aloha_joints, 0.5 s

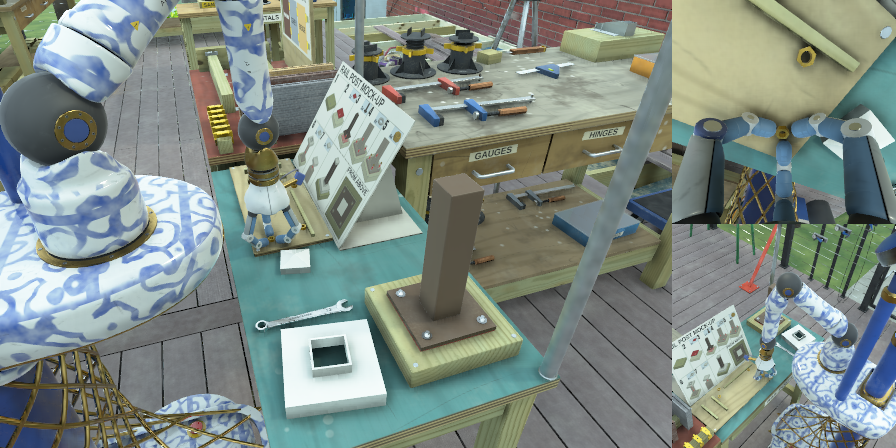R joints -33 47 -1 132 26 2 97, 326 164 769, -1 -1 -100, -2 -100 1, 20, tips 0 -18 132, 15 9 132, -15 9 132. Torso joints 580. Base. Camera 224 -611 1349, 25 78 -57, 95 -31 -2
[-0.580, 0.819, -0.025, 2.299, 0.455, 0.036, 1.698, 0.14, 0.000, -0.018, 0.132, 0.015, 0.009, 0.132, -0.015, 0.009, 0.132, 0.580, 0.000, 0.000, 0.000]

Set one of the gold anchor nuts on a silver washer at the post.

[-0.578, 0.821, -0.022, 2.300, 0.455, 0.032, 1.697, 0.06, 0.000, -0.013, 0.132, 0.011, 0.006, 0.132, -0.010, 0.006, 0.132, 0.580, 0.000, 0.000, 0.000]
